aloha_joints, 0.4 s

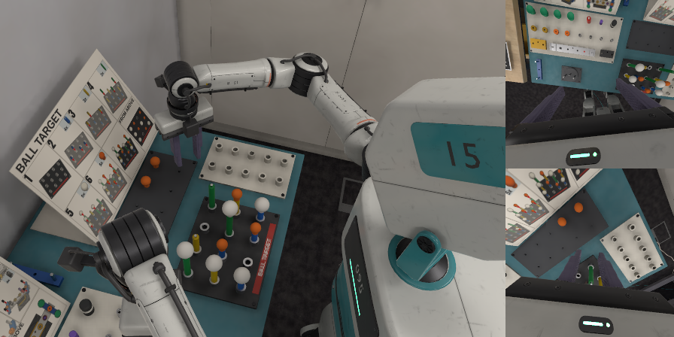R joints 76 70 -67 91 -94 100 -100, 457 -443 992, -1 1 -100, -87 -49 0, 42. L joints 121 14 -90 70 116 -107 60, 470 59 1216, 0 0 -100, 0 -100 0, 128. Torso joints 399. Camera 374 313 1949, -7 -60 -80, -100 4 6
[2.111, 0.247, -1.571, 1.228, 2.033, -1.860, 1.051, 1.00, 1.324, 1.216, -1.165, 1.581, -1.643, 1.747, -1.737, 0.33, 0.399]

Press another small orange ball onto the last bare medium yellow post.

[2.111, 0.246, -1.572, 1.226, 2.033, -1.860, 1.050, 1.00, 1.343, 1.001, -1.196, 1.090, -1.764, 1.670, -2.024, 0.33, 0.399]
